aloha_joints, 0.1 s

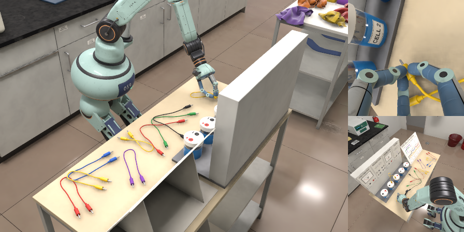R joints -16 28 124 -121 38 -23, 514 26 35, 66 -34 -67, -60 31 -74, 4, tips 0 -7 144, 11 5 145, -11 1 144. Torso joints 205. Base. Camera 1004 -1303 984, -37 70 -61, 88 48 2
[-0.279, 0.486, 2.171, -2.106, 0.671, -0.402, 0.03, 0.000, -0.007, 0.144, 0.011, 0.005, 0.145, -0.011, 0.001, 0.144, 0.205, 0.000, 0.000, 0.000]

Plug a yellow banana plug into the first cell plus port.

[-0.258, 0.478, 2.163, -2.167, 0.640, -0.407, 0.00, 0.000, -0.005, 0.143, 0.002, 0.002, 0.141, -0.001, 0.000, 0.140, 0.205, 0.000, 0.000, 0.000]
